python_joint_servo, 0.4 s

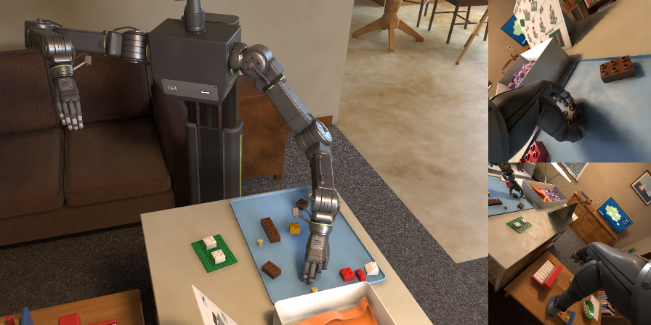R joints 116 75 -99 126 -84 64 -164, 440 -225 358, 0 0 -100, 80 60 0, 81, tips 13 -10 103, 18 89 104, 3 90 105, -11 90 102, -24 88 86. L joints 11 45 -1 74 50 -53 -11, 521 491 21, 0 0 -100, -100 -4 0, 48, tips 12 -9 104, 20 -69 105, 5 -69 105, -8 -34 56, -18 -33 50. Torso joints 770. Base. Camera 1500 554 1054, -80 -21 -57, -26 96 1
right.servo_j([2.033, 1.313, -1.723, 2.194, -1.470, 1.111, -2.869])
right.gripper.move(0.081)
right.move_thumb(0.013, -0.010, 0.103)
right.move_index(0.018, 0.089, 0.104)
right.move_middle(0.003, 0.090, 0.105)
right.move_ring(-0.011, 0.090, 0.102)
right.move_little(-0.024, 0.088, 0.086)
left.servo_j([0.194, 0.778, -0.012, 1.287, 0.877, -0.917, -0.189])
left.gripper.move(0.048)
left.move_thumb(0.012, -0.009, 0.104)
left.move_index(0.020, -0.069, 0.105)
left.move_middle(0.005, -0.069, 0.105)
left.move_ring(-0.008, -0.034, 0.056)
left.move_little(-0.018, -0.033, 0.050)
torso.move(0.770)
base.move(0.000, 0.000, 0.000)

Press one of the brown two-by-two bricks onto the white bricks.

right.move_middle(0.003, 0.089, 0.105)
left.servo_j([0.193, 0.781, -0.007, 1.279, 0.887, -0.911, -0.201])
left.gripper.move(0.025)
left.move_thumb(0.013, -0.021, 0.104)
left.move_index(0.020, -0.057, 0.105)
left.move_middle(0.005, -0.057, 0.105)
